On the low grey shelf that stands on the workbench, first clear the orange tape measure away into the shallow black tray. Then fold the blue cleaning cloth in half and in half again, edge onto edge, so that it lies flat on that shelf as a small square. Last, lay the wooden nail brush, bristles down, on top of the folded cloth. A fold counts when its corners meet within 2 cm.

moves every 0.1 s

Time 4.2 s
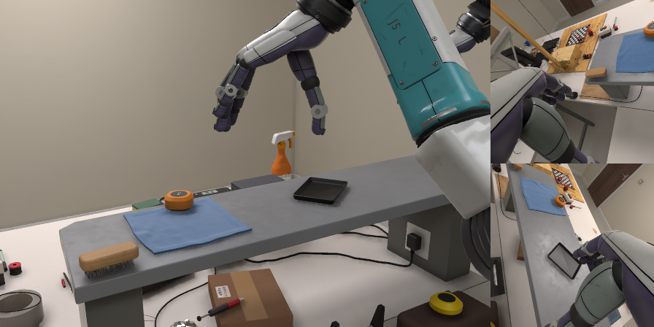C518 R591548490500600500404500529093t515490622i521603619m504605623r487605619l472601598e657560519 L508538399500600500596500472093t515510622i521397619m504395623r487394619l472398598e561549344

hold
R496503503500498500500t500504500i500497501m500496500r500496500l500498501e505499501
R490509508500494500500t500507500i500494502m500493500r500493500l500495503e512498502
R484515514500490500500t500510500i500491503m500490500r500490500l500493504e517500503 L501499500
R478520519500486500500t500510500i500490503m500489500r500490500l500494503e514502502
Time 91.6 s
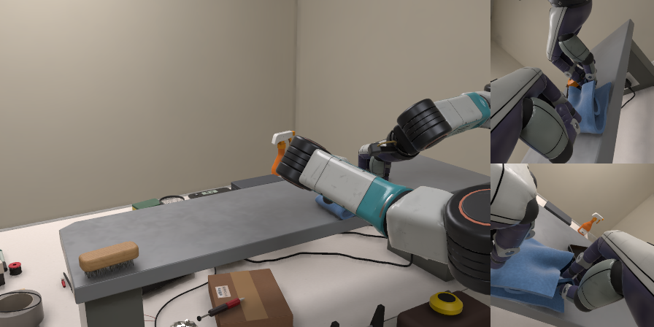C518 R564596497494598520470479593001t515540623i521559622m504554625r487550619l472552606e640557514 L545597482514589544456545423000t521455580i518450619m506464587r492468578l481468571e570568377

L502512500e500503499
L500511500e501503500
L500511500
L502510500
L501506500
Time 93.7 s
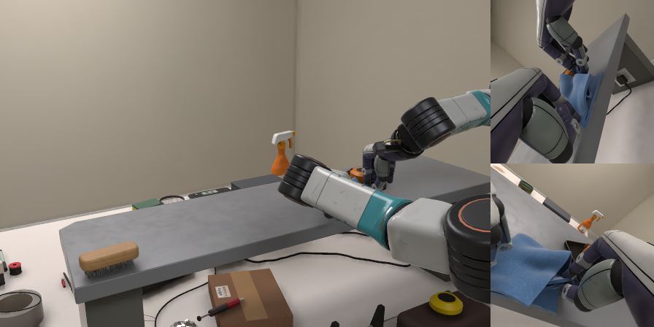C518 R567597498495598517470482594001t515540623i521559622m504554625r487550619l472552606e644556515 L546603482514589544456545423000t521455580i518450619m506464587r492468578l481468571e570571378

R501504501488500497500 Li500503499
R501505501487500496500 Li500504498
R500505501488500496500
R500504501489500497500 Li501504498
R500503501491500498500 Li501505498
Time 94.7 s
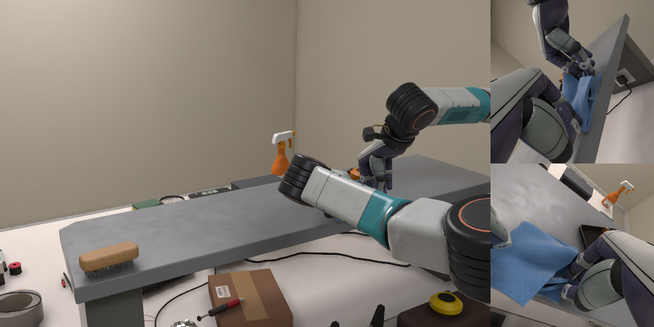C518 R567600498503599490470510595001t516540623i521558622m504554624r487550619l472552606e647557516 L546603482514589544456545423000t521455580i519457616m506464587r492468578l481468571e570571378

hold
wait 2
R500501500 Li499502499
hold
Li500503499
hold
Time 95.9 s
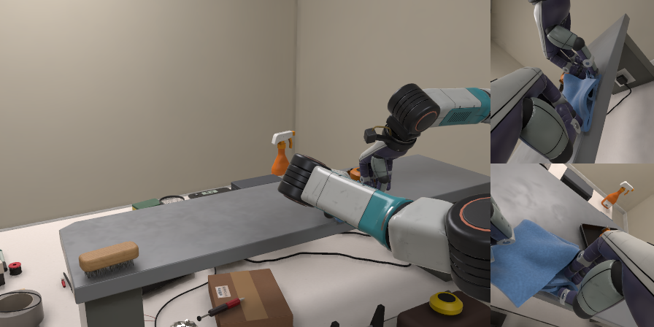C518 R568600496503600491469509595024t515530622i521568624m504568624r487566620l472567608e647557516 L546603482514589544456545423000t521455580i519458616m506464587r492468578l481468571e571570378

R501500498501501500500i500515500m500511498
R501499497501501501500t500493500i500512499m500505499r500507499l500509499
R501500497i500508497
R501500497501500500500i500503497l501503500
R501500497t500501500
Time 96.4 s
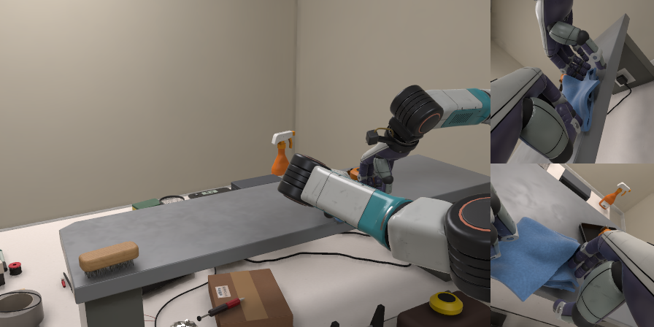C518 R568600495502600493470507595045t515518622i521581621m504576623r487577619l472578607e646557516 L546603482514589544456545423000t522455580i519458616m506464587r492468578l481468571e570571378

R501500496501500500500i500499500
R501500496i500497501 Li500501500
R501500497501500500500i500496502
R501499497i500496502 Li500502499
R501499497501500501500i500496501
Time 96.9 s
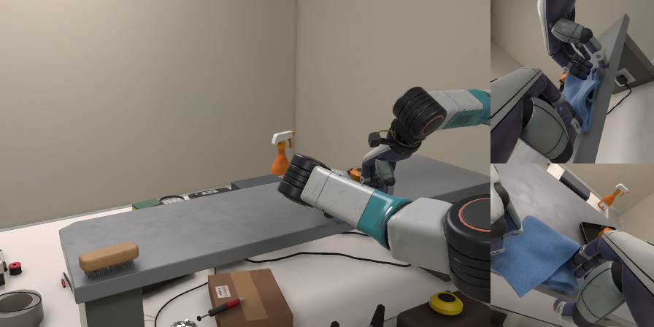C518 R569600493502600495470505595042t515519622i521577623m504576623r487577619l472578607e645557516 L546603482514589544456545423000t522455580i519458616m506464587r492468578l481468571e570571378

R501500498 Li500501499
R501500498501500500500
hold
hold
R500500500 Li500502500
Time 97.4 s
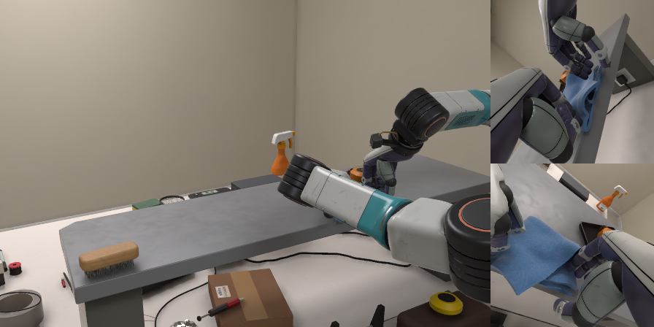C518 R569600493501600496470504595041t515519622i521575623m504576623r487577619l472578607e645557516 L546603482514589544456545423000t522455580i519458616m506464587r492468578l481468571e570571378

Li500502499
Li500502499
R501497500
R502493501
R503490500
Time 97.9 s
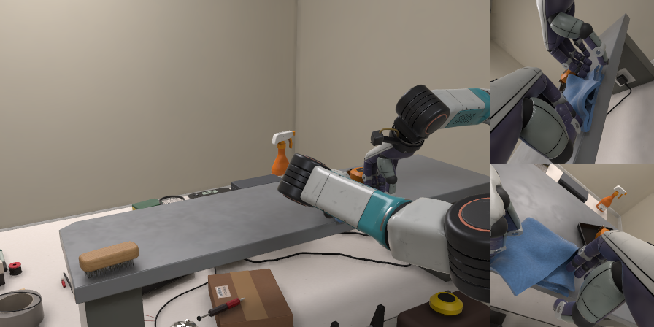C518 R569598493501600496470504595041t515519622i521575623m504576623r487577619l472578607e645557516 L546603482514589544456545423000t522455580i519458616m506464587r492468578l481468571e570571378

R503489498i500501500 L500500499
R505486494e500492500 L498493499
R507483490e500487500 L496483497
R507483489e500484499 L495476495i499500500e498492498
R507485490e500483499 L494473493i499496502e497485496
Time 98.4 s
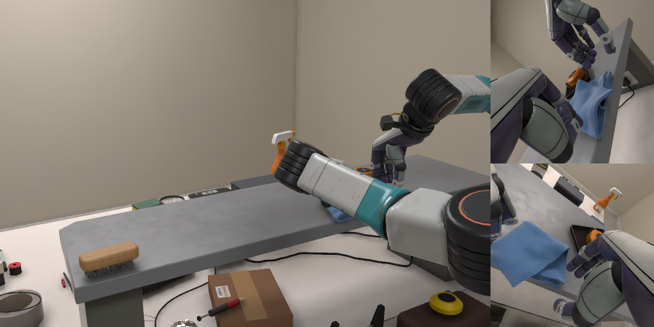C518 R572590489501600496470504595042t515519622i521576623m504576623r487577619l472578607e646552516 L544596481514589544456545423000t522455580i519458616m506464587r492468578l481468571e570568377

R505491494e500489499 L492471489i499494503
L489468483
R499500499 L486466475
L483461469i500498501
L483460467
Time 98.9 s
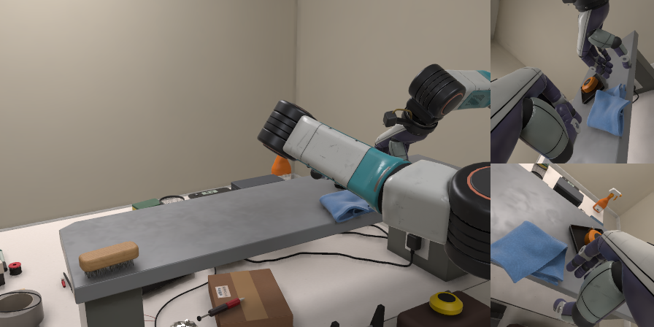C518 R573589488501600496470504595042t515519622i521576623m504576623r487577619l472578607e645549515 L536577468514589544456545423000t522455580i518451619m506464587r492468578l481468571e566558369

L483461467500500500500
L483465469500499501500
L482468471499498503500e497478481
L486475475498495508500
L490481480498491513500
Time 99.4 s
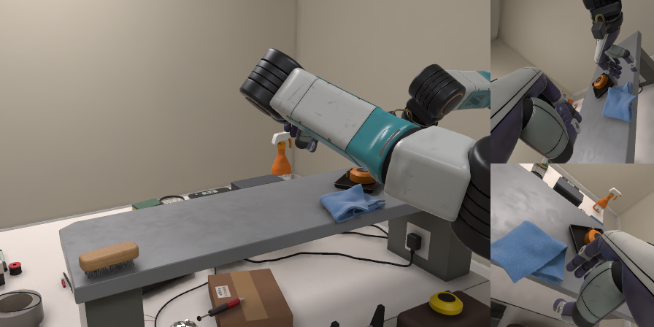C518 R573589488501600496470504595042t515519622i521576623m504576623r487577619l472578607e645549515 L527561453503590543457540419000t522455580i518451619m506464587r492468578l481468571e563548357

L492485483497490515500
R500499499 L491485483497490515500
L490485484497490515500
L490486483497489515500
L489486483498489515500
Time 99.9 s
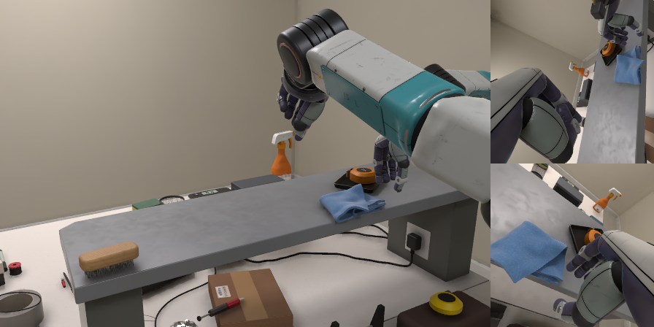C518 R573589488501600496470504595042t515519622i521576623m504576623r487577619l472578607e645549515 L520553443469588535465524409000t522455580i518451619m506464587r492468578l481468571e563539340

L489486482498490515500
L489486483497490515500e507480479
L488487484497490515500e508478482
L489488484498490514500
L489489483498489515500
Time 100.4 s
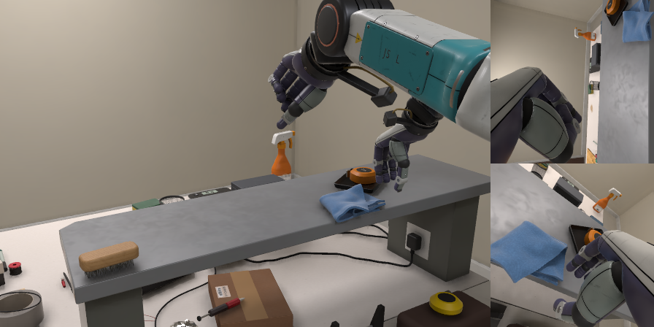C518 R573589488501600496470504595042t515519622i521576623m504576623r487577619l472578607e645549515 L512546434440577522479512403000t522455580i518451619m506464587r492468578l481468571e566529329

L488489483497489515500
L489488484497490515500
L489489485497490515500
L488489484497489515500
L488489484497489515500
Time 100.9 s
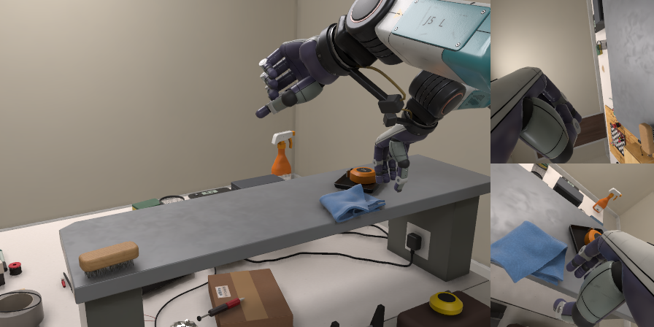C518 R573589488501600496470504595042t515519622i521576623m504576623r487577619l472578607e645549515 L505539424418557504497503400000t522455580i518451619m506464587r492468578l481468571e571521323

L488489484497489515500
L487490484497489515500e504494497
L487489485497490515500e503495498
L487490485497490515500e501498500
L488490484497490515500
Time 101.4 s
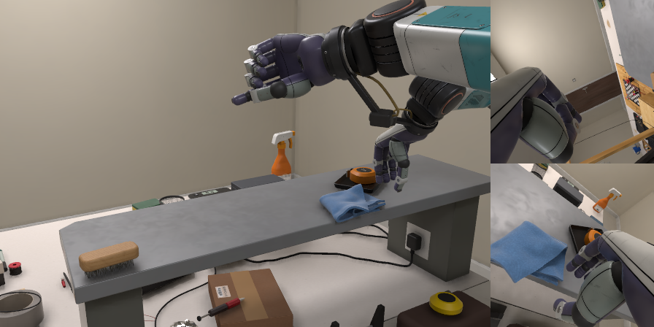C518 R573589488501600496470504595042t515519622i521576623m504576623r487577619l472578607e645549515 L497533415406531484517499401000t522455580i518451619m506464587r492468578l481468571e572518322

L489491486498491513500
L491491489498492511500
L493494492498494508500
L496497495499496506500
L498498497
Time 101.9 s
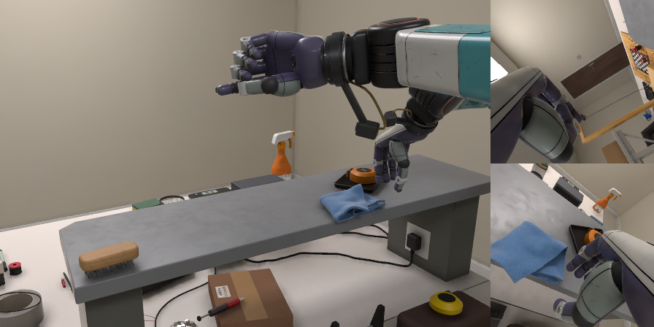C518 R573589488501600496470504595042t515519622i521576623m504576623r487577619l472578607e645549515 L493529410405515473528500404000t522455580i518451619m506464587r492468578l481468571e572519322

hold
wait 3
Li499499500
Lt499500505i498493502
Lt497508524i497476504
Lt495531539i498459502
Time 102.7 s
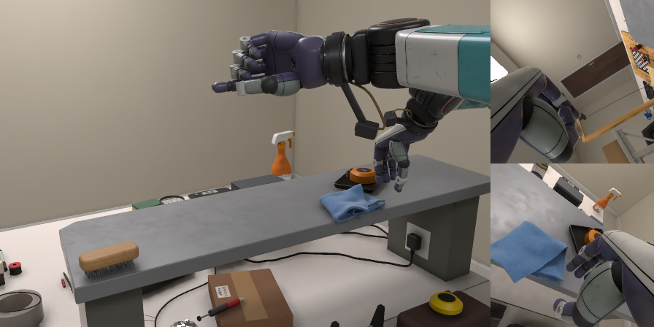C518 R573589488501600496470504595042t515519622i521576623m504576623r487577619l472578607e645549515 L493529410405515473528500404000t520457595i516435623m506463587r492468578l481468571e572519322

Lt494548535i499460499l501499500
Lt496548518i500469495
Lt498529504
Lt499513500
Lt500504500
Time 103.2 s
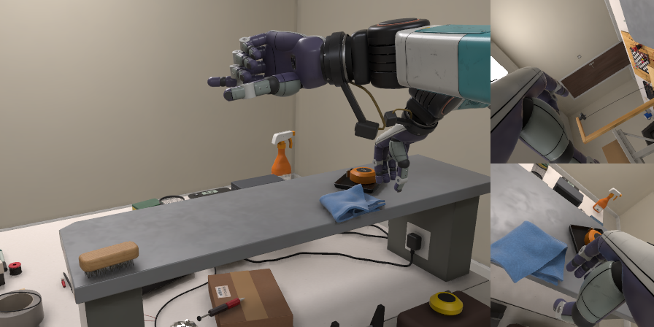C518 R573589488501600496470504595042t515519622i521576623m504576623r487577619l472578607e645549515 L493529410405515473528500404064t515509622i515397619m506463587r492468578l481468571e572519322

R501499500500499500500t500501500i500497500m500499500r500498500l500499500 L501500500t500498500i500501501
R502498502500496501500t500505500i500494500m500495500r500495500l500495501 L505503502502501499500t500493500i500505502
R503497504501492501500t500508500i500491500m500492500r500492500l500492501 L511507505505503497500t500490500i500508503
R505496506501487501500t500511500i500491500m500490500r500490500l500492500 L517510508509505495500t500490500i500510503
R506495506501483502500t500510500m500495500r500495500l500494500 L522512510512506493500t500490499i500510502
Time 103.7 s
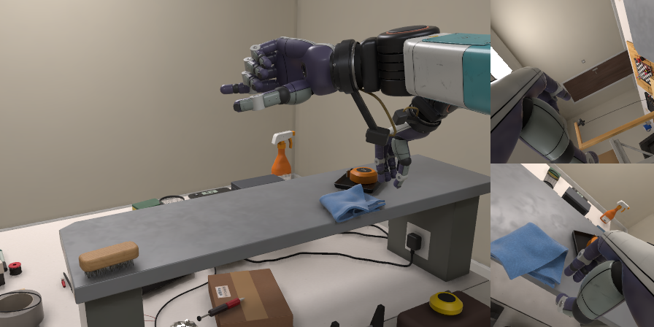C518 R574588490501600497456503590023t515528622i521566623m504567623r487567620l472570608e650549517 L498533412405523479523508403049t515499622i515406621m506463587r492468578l481468571e571521320

R507494508501482503500t500504500i500495500m500495500r500495500l500498500 L526515511513507492500t500489500i500510502
R506495509501482503500t500500499i500498500m500499500r500496500l500496500 L526517513513508492500t500490500i500510501e498511491
R505497510501482502500t501504498i500495499m500497499 L525518515514508491500t500492500i500509501
R506497510501481502500t500501500i500499500m500499500r500499500l500499500 L525517514514508491500t500494500i500508500
R506497509501481502500t500499500r500499500l500499500 L526518513514508491500t500495500i500507500
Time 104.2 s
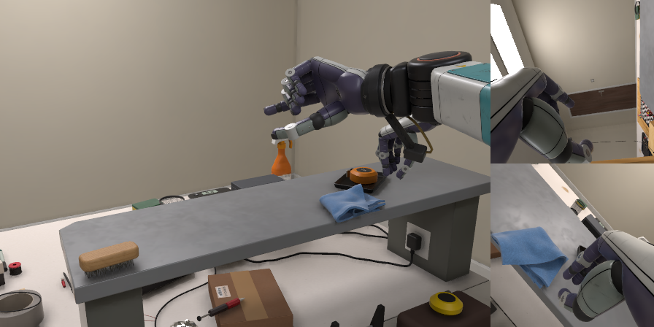C518 R577586495497600499427499568015t515533621i521561623m504563623r487563620l472566608e666551520 L512543421409541502512531406029t515486622i515421623m506463587r492468578l481468571e570529315

R505498508501482502500t500503499i500498500m500499500 L526518512514507492500t500495500
R504499507500482503500t501509497i500494499m500497499 L525518512514507492500t500503500i500504500l501500500
R503499506500481503500t501511497i499494499 L525518512514508492500t501491498i501516498m500501497r500501497l501501498
R503498507501481502500t500498502i500503501m500500501 L526518512514508492500t500502500i499500500m500500499r499500500l501500500
R504498507501481502500i500505501m500501501 L526518512514508491500t500498500i499496500m500500501r500500501e497524496
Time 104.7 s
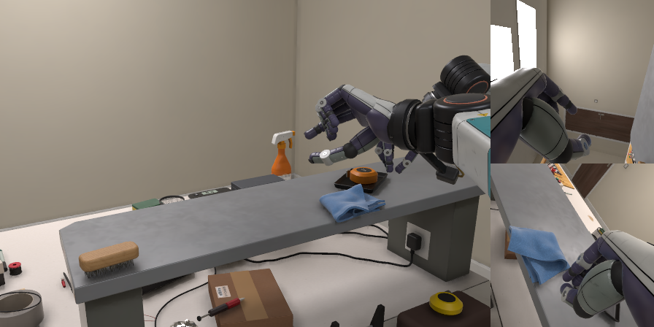C518 R578585499493600499408494538007t516538620i521559622m504562623r487562619l472565608e679554521 L527553429418551527506554416020t515481622i515430623m506464585r491469577l482468570e567543312

R504499508501482503500 L525518513514508491500t500499500i500498500m500500501r500500501e497526498
R504500509501482503500 L525518513514508492500t500499500i500497500m500500501
R504500509501481502500 L524520513514507492500
R504500508501481502500 L524520514514508492500
R504500508501481502500 L524520515514508492500
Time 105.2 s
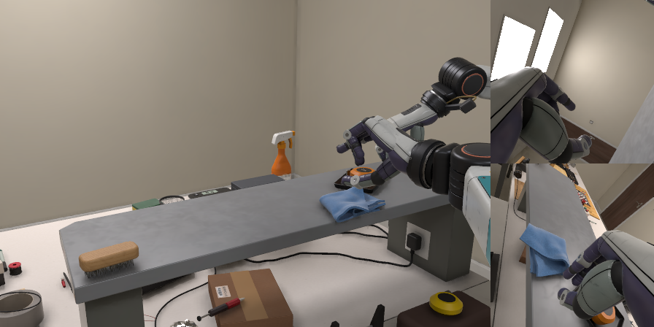C518 R580585504490599497401490504013t515534622i521562623m504562623r487562619l472565608e688555520 L541564437433553552505573432022t515481622i515425623m506464587r491469578l482468570e565561313

R504500509501482502500 L523521515514508492500
R503500508501482502500 L523523517513508492500
R503501507501481502500 L523526520513507492500
R503500507501483502500 L523530524513506493500e512553520
R504499507501485502500 L525533528512506493500e516554524
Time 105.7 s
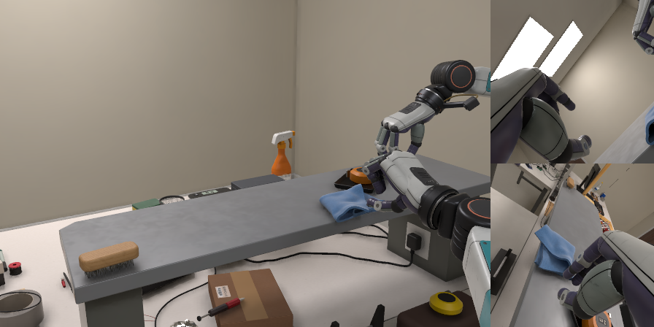C518 R582585508487599495405486471013t515534622i521562623m504562623r487562619l472565608e691555520 L554578449448546572509587451022t515481622i515425623m506464587r491469578l482468570e569587320

R503500505500488502500 L523535530511507493500e522556527
R500501503500492501500 L519537531511506493500e529558528
R499500501501496500500 L516534530511505494500e534554529
R500500500 L514532529509504496500e536548528
R501500500500500500500 L508527524505503498500
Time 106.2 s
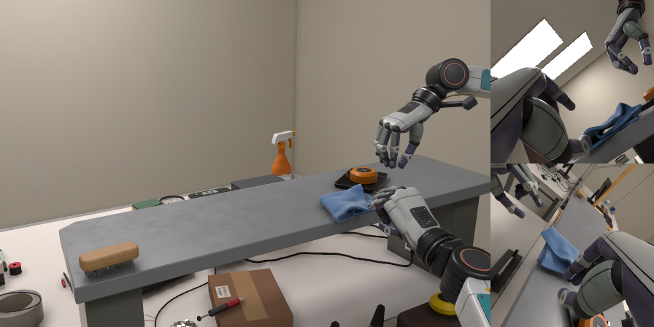C518 R582586509486599494409485461013t515534622i521562623m504562623r487562619l472565608e689555520 L564597466461537584515593466022t515481622i515425623m506464587r491469578l482468570e584616336

L502520518
R501499500 L500510510
L500503503
L500500499
hold
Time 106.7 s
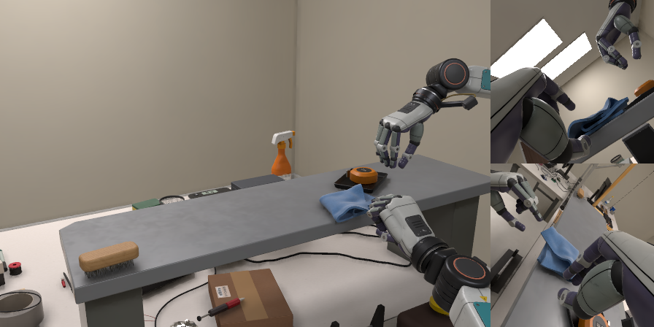C518 R582586509486599494409485461013t515534622i521562623m504562623r487562619l472565608e690555520 L564601470461536585515593467022t515481622i515425623m506464587r491469578l482468570e590621341

hold
hold
hold
L501498500
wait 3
L497499506
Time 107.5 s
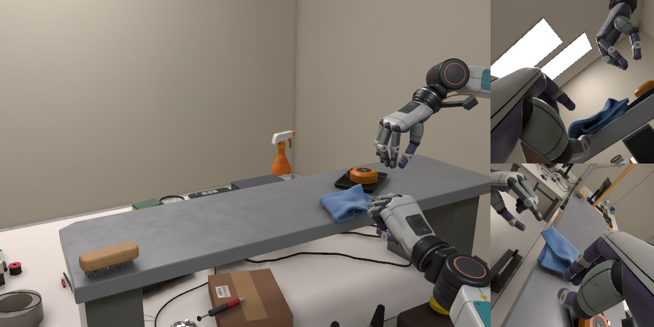C518 R582586509486599494409485461013t515534622i521562623m504562623r487562619l472565608e690555520 L564600470461536585515593467022t515481622i515425623m506464587r491469578l482468570e590621341

L494498513
R500500500 L493498516
L493498516
L493498515
L494498513
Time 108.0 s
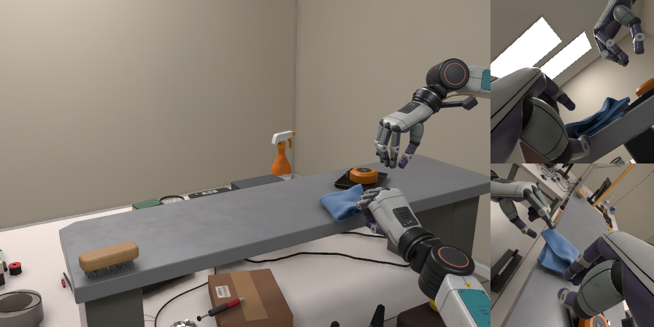C518 R582586509486599494409485461013t515534622i521562623m504562623r487562619l472565608e690555520 L560600478461536585515593467022t515481622i515425623m506464587r491469578l482468570e590620349

L497498508
hold
hold
hold
Lt500498500
Lt500495500i500503500
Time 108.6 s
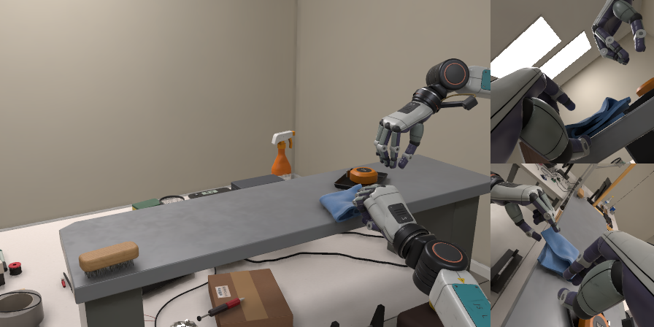C518 R582586509486599494409485461013t515534622i521562623m504562623r487562619l472565608e690555520 L559599480461536585515593467022t515481622i515425623m506464587r491469578l482468570e589620351

hold
Lt500496500
Lt500496500i500503500
hold
Lt500496500
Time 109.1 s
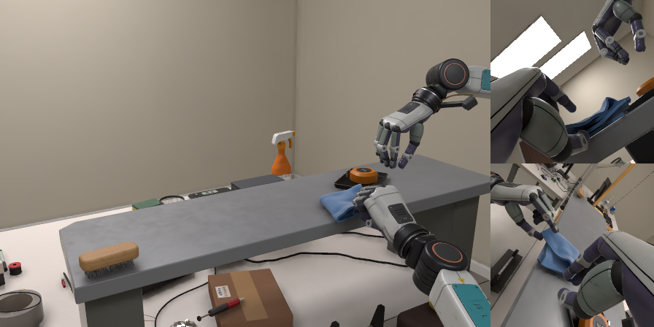C518 R582586509486599494409485461013t515534622i521562623m504562623r487562619l472565608e690555520 L559599480461536585515593467013t515474622i515429623m506464587r491469578l482468570e589620351

Lt500496500i500503500
hold
Lt500496500
Lt500496500i500503500
hold
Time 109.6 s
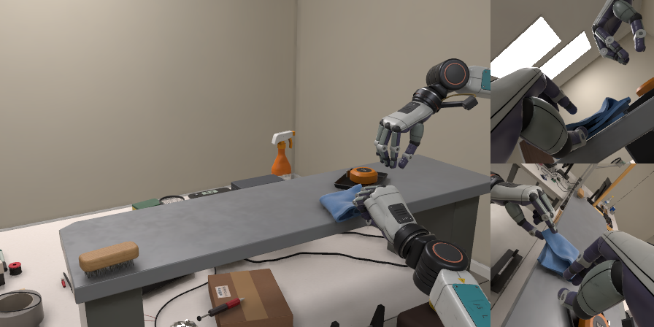C518 R582586509486599494409485461013t515534622i521562623m504562623r487562619l472565608e690555520 L559599480461536585515593467006t516469622i516432623m506464587r491469578l482468570e589620351

Lt500496500i500503500
Lt499496500i500504499
Lt499496500i500505499
Lt499497500i500502500
Lt500496500i500498500
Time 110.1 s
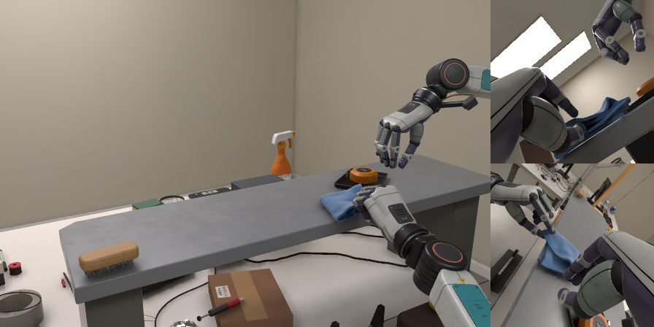C518 R582586509486599494409485461013t515534622i521562623m504562623r487562619l472565608e690555520 L559599480461536585515593467000t515463622i516438622m506464587r491469578l482468570e589620351

Lt500496500i500498500
Lt500496500i500502500
Lt500496500i500501500
Lt500495500i500499500
Li500501500
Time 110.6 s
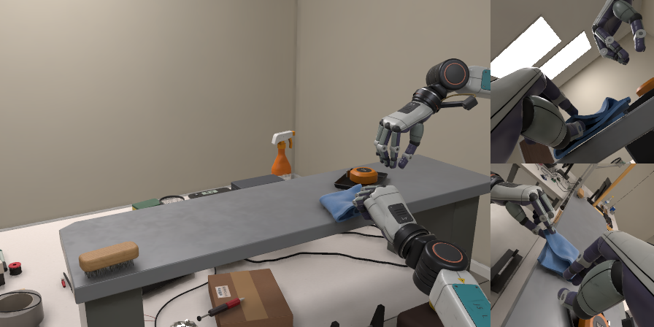C518 R582586509486599494409485461013t515534622i521562623m504562623r487562619l472565608e690555520 L559599480461536585515593467000t515460623i516437622m506463588r491469578l482468570e589620351

Lt500494499i501504499
Lt500493499
hold
Lt499493499i499496501
Li499495501
hold
Li500502500
Li500504499
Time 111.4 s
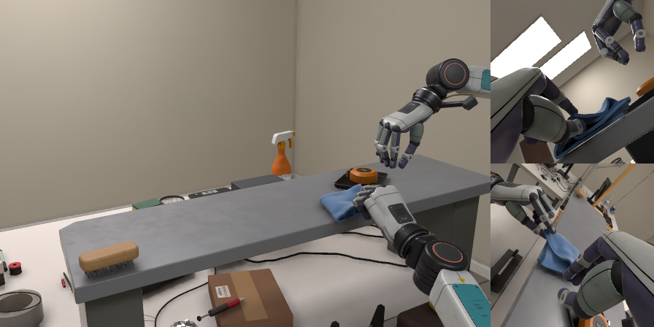C518 R582586509486599494409485461013t515534622i521562623m504562623r487562619l472565608e690555520 L559599480461536585515593467000t516459624i516436622m506462588r491469578l482468570e589620351

Li500505499
hold
Li499497501
hold
Lt499496498i500500501
Li500504500
hold
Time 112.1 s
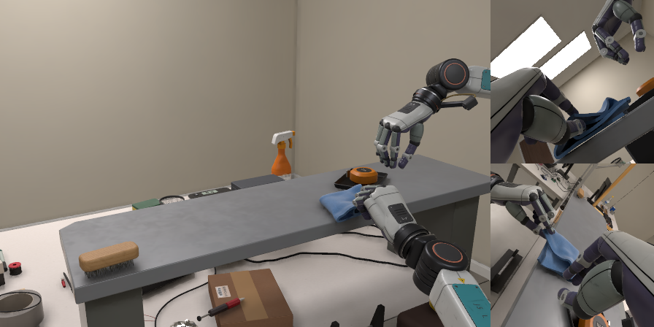C518 R582586509486599494409485461013t515534622i521562623m504562623r487562619l472565608e690555520 L559599480461536585515593467000t516459624i516440622m506462588r491469578l482468570e589620351

Lt499497498i501505499
Li501505499
hold
Lt499498499i501504499
Li501505499
hold
Li500503499
Li500505499
L502498502500498500500e498498503
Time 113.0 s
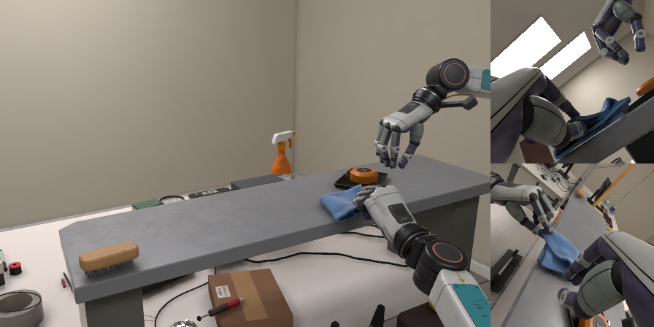C518 R582586509486599494409485461013t515534622i521562623m504562623r487562619l472565608e690555520 L559599480461536585515593467000t516461623i517445621m506463587r491469578l482468570e589620351

L504497505500495500500e499497506
L508495508500493500500e501498512
L509494510500491500500i501504499e504500516
L510494511500490500500
L510494512500489500500
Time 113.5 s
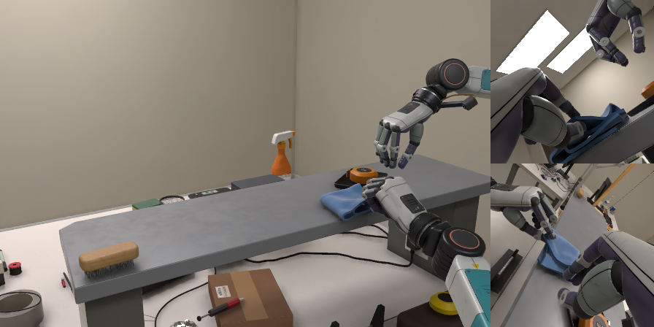C518 R582586509486599494409485461013t515534622i521562623m504562623r487562619l472565608e690555520 L563597485448536578520593470000t516461624i517445621m506463587r491469578l482468570e591620358

L510495512500489500500t500492497m500501499
L510495512500488500500t500488495i501509497m500502496r500501496l501500498e509498524
L509496511500488500500t501484493i502512496l502501496e503493524
L508497511500489500500m500502496r500501496e502491523
L507498510500491500500i502512496m501502496r500501496l502501496e503492521
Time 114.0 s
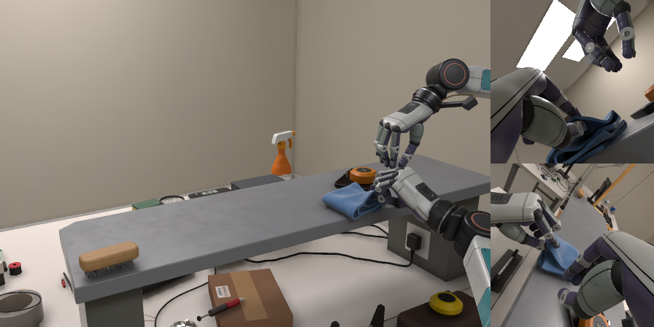C518 R582586509486599494409485461013t515534622i521562623m504562623r487562619l472565608e690555520 L567595491433536565526593475000t516461623i518446621m506465584r492470575l483469566e595618372

L506497508500493500500m501502496r500501496l501501496e503493517
L503498504m501502496r500501496l501501496
L502499501500499500500m500502496r500501496l501501496
Lm500502496r500501496l501500497
Lm500502496r500501496l501500497
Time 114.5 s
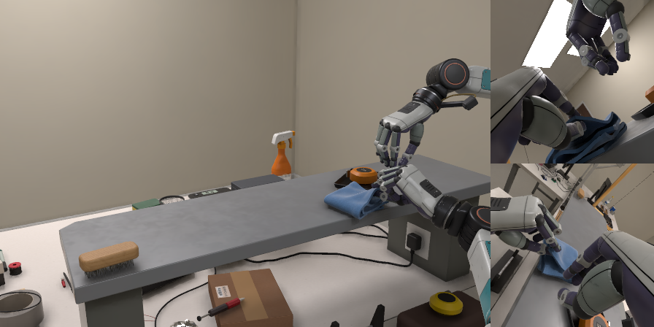C518 R582586509486599494409485461013t515534622i521562623m504562623r487562619l472565608e690555520 L568595492430536561527593476000t516461623i518446620m506466582r492471569l484470560e596616376

Lm500501496r500501496
L501499500m500501496r500500496l500499498
L500498500501500499500m500501496
L499497499502500498500m501501496r500500497l500499499e496496500
R500499499 L497495496504500496500m501501496r500500497e491493498
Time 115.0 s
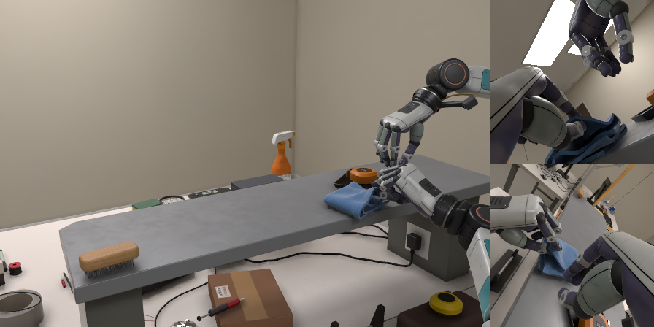C518 R582586509486599494409485461013t515534622i521562623m504562623r487562619l472565608e690555520 L568594492431536563529593478000t516461623i518446620m507467578r492472565l483469557e596616376

L496492495506500494500m501501496e489491498
L494490494507500492500m500501496e488491498
L494490494508500491500m500501496e488490498
R500500500 L493490493508500491500m500501496e488490497
L492491492508500491500m500501496e489490496
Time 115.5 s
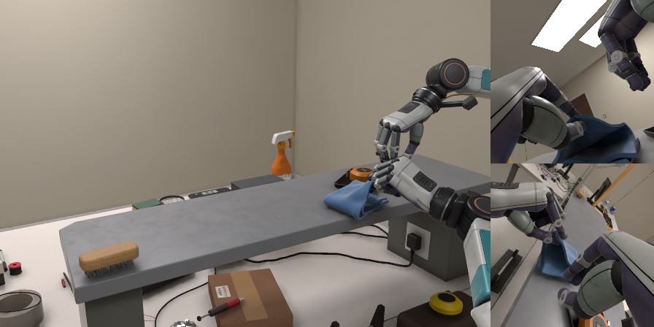C518 R582586509486599494409485461013t515534622i521562623m504562623r487562619l472565608e690555520 L564589489437537568544590491000t516461623i518446620m507468573r492472564l483469556e589611375

L492493492508500491500m500500496e489490496
L493494493507500492500e489489497
L495495495506500494500e490490497
L496496496505500496500e492492498
L498498497503500497500e495495499
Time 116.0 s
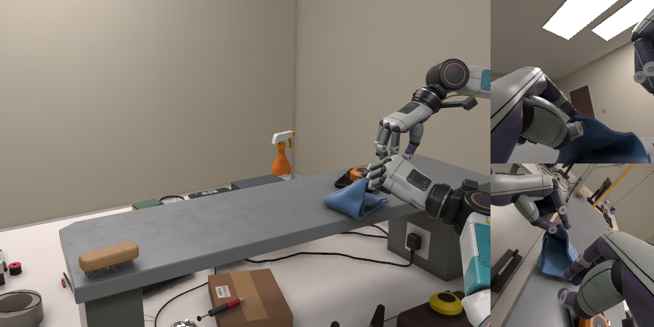C518 R582586509486599494409485461013t515534622i521562623m504562623r487562619l472565608e689555520 L561586486441536572554584501000t515461623i518446620m507467570r492472564l483469556e584606373

L499499498
hold
hold
hold
hold
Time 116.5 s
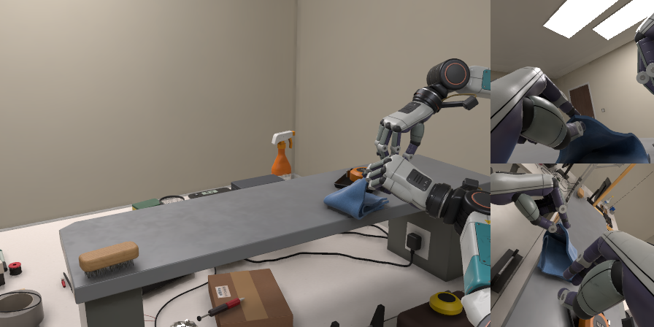C518 R583586509486599494409485461013t515534622i521562623m504562623r487562619l472565608e690555520 L561586486442537573555584502000t515461623i518446620m507467570r492472564l483469556e583605373

hold
hold
R499499499
hold
L499500499
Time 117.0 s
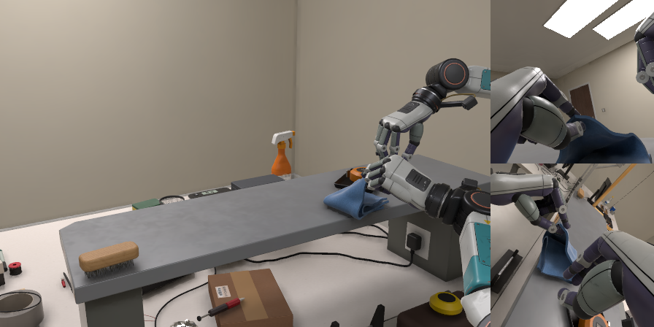C518 R582586509486599494409485461013t515534622i521562623m504562623r487562619l472565608e689555520 L561586486442537572555584502000t515461623i518446620m507467570r492472564l483469556e583605373

hold
R502500500 L501499500
hold
R499503499500497500500
R497508498500493499500
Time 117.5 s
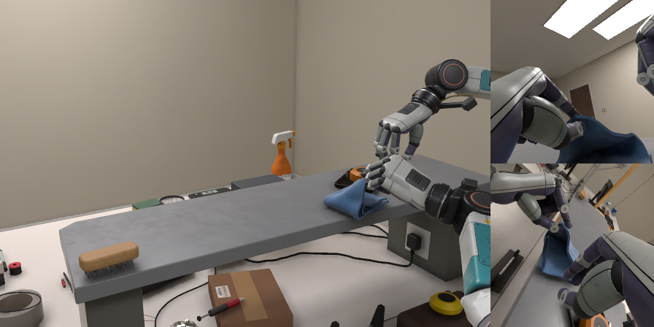C518 R582587509487599494410485458013t515534622i521562623m504562623r487562619l472565608e689555520 L561586486442537572555584502000t515461623i518446620m507467570r492472564l483469556e583605372

R495513498501488498500
R494517497502485498500
R494517496501485498500
R495515497501486498500e483499502
R496514497501490499500e487499502
